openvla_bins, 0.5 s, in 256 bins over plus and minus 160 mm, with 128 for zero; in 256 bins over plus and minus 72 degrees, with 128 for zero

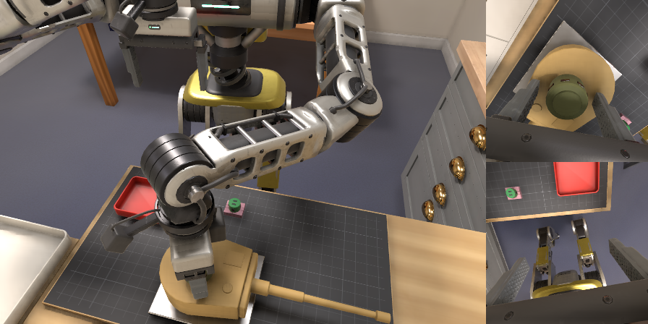R -130 -146 585, 0 70 72, -99 -8 8, 110. L -70 153 491, -1 70 72, -21 -70 68, 74. Base. Camera 555, 0 -70 -72

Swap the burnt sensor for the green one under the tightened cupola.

128 128 128 128 128 128 255 128 128 128 128 138 138 171 128 128 128
